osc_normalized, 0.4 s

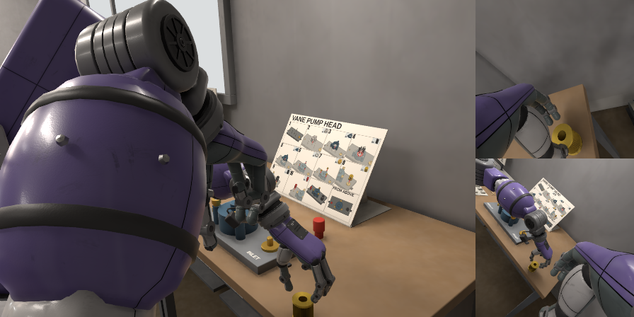R 332 -300 322, 0 0 -100, 91 42 0, 52, tips 15 13 124, 23 80 125, 6 81 125, -10 40 66. L 531 -180 68, 1 0 -100, -49 87 0, 39, tips 15 -19 124, 24 -74 125, 6 -74 126, -10 -40 66. Base. Camera 174 -637 517, 44 85 -30, 87 -48 -7

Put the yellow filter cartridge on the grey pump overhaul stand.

[0.000, 0.000, 0.000, 0.000, 0.000, 0.000, -0.10, 0.000, 0.000, 0.000, 0.000, 0.000, 0.000, 0.000, 0.000, 0.000, 0.000, 0.000, 0.000, 0.001, -0.005, -0.143, 0.001, 0.007, 0.007, -0.24, 0.000, 0.047, 0.000, 0.000, -0.047, 0.003, 0.000, -0.053, 0.000, 0.000, 0.000, 0.000, 0.000, 0.000, 0.000]
